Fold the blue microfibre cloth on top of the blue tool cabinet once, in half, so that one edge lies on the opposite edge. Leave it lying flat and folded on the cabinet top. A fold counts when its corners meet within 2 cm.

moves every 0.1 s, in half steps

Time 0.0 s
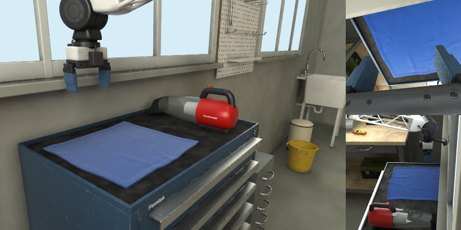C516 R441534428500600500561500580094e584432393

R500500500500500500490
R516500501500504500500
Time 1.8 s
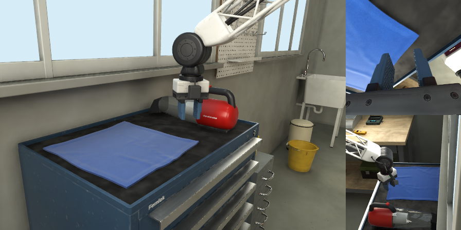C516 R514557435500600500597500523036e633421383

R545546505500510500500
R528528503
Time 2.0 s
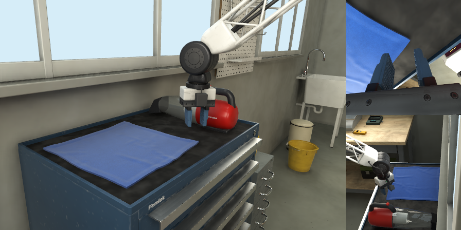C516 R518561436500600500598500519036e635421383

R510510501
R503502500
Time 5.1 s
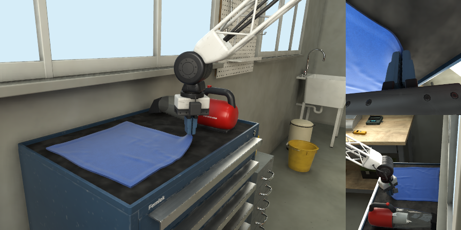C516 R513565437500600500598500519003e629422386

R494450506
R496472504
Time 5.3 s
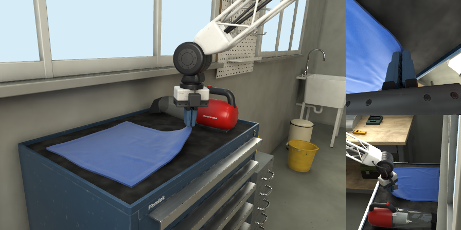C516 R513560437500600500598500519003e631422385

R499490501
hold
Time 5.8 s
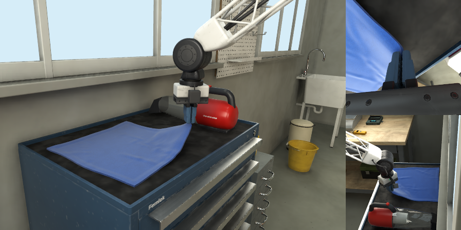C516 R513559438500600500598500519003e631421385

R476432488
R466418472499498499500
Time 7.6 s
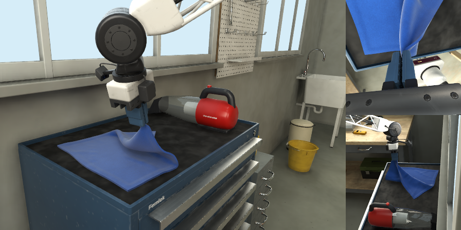C516 R480547390513596526544471585003e611424377

R487536462515466493500
R488540463515466493500
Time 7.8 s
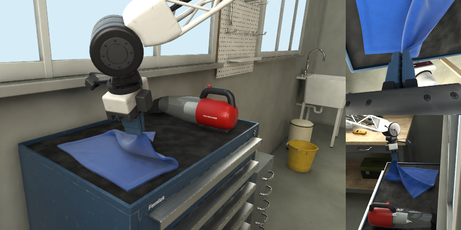C516 R479550386512594533532465588003e608425375

R490542468516466496500
R493544470517468497500
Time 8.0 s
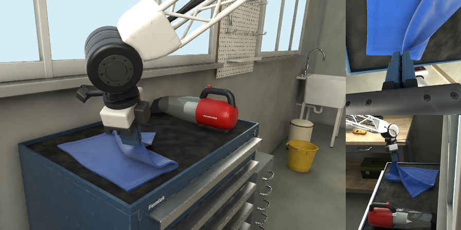C516 R477555382509591540520459589003e605426373

R495546473516468498500
R498540479513474498500
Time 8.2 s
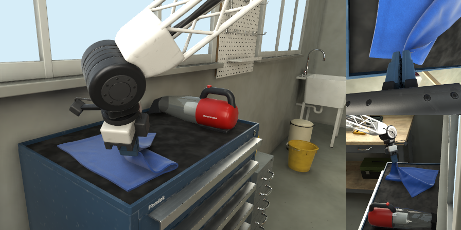C516 R477560379505589546509454588003e602427371

R500528486508482500500
R500514492506490500500
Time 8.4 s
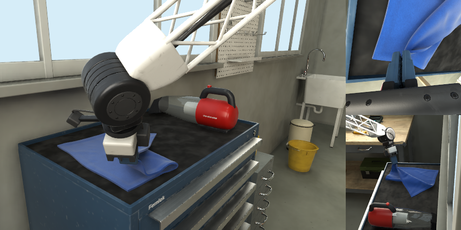C516 R477563377501587549503450587003e601428370

R500506497
hold
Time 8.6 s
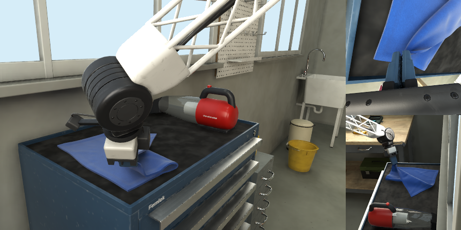C516 R477564377501586550501450586003e601428370

hold
hold
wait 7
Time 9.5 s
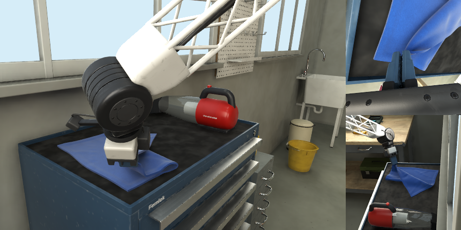C516 R477564377501586550501450586003e601428370

R511514489
R521526479
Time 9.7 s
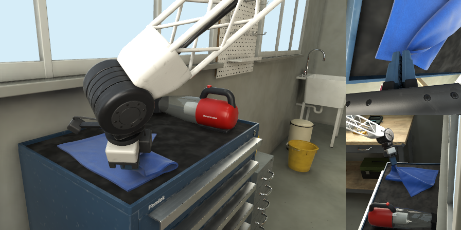C516 R478566375501586550501450586003e601428370

R525528477
R520522480500500500522
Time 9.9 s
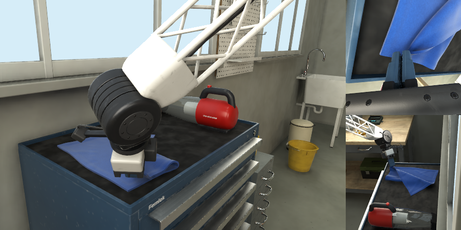C516 R481569373501586551501449586003e601428369

R511510489
R504498496
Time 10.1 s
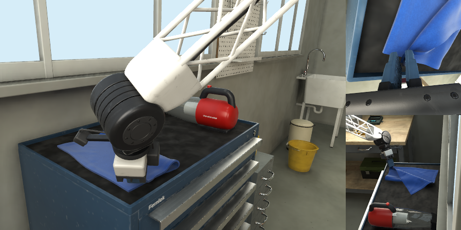C516 R482569372501586551501449586018e601428368

hold
hold
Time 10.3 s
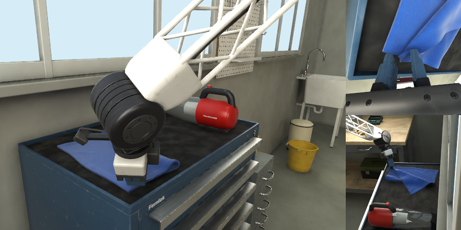C516 R482569372501586551501449586025e602428368

hold
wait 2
R499476496496506501507
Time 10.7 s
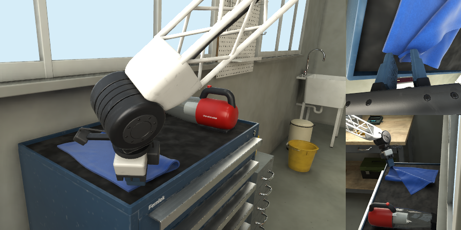C516 R482569372501586550502450586025e602428368

R499452493493514504509
R499444501489522506500
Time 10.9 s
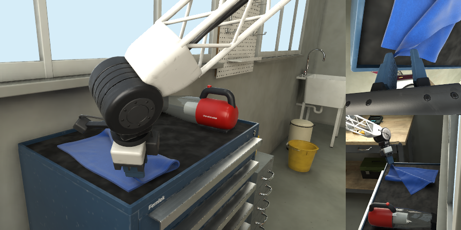C516 R482562371502588547508453588025e605427369

R500452520485526507500
R502460547485528507500
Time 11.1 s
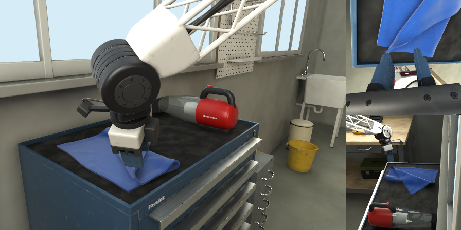C516 R482558374504591541519459589034e608426371

R502468572485530507500
R502476586485530507500
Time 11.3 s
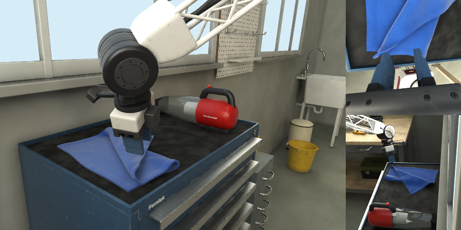C516 R482554383506593535530464588034e611425373

R502484592485528507500
R502492592486528509500
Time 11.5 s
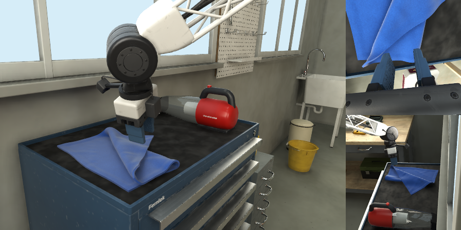C516 R482553393507595529540471587034e612424376

R502498589486530509500
R502502589485530507500
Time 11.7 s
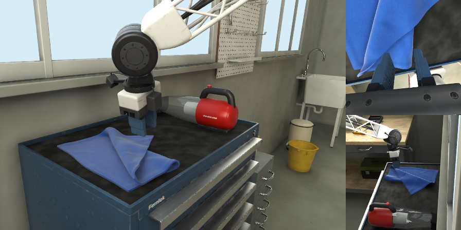C516 R482553403507597523551477583034e613424379

R501504593485530507500
R501506596486528509500
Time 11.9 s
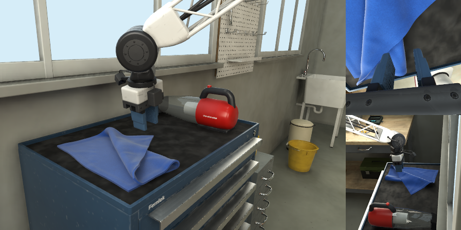C516 R482553413506598517560483578034e612424382

R502508595486528509500
R502510595486526509500
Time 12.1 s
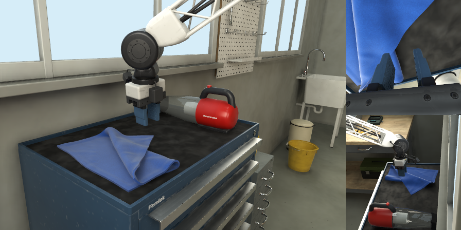C516 R483554423504599510569489572034e612425385

R502514595487524507500
R502526592489522506500e474502536
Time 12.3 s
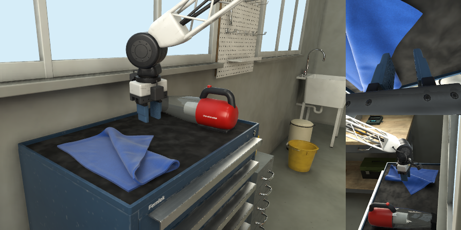C516 R483556433503600505575495566034e610425389

R501536585490520504500
R501538568493516504500
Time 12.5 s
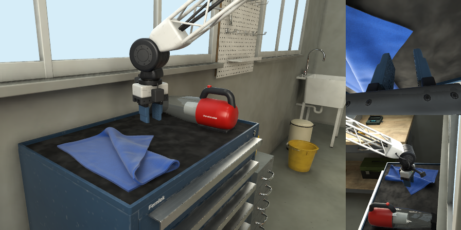C516 R483560442501600501579498561034e606426393

R502530547496510504500
R502516524499504501500
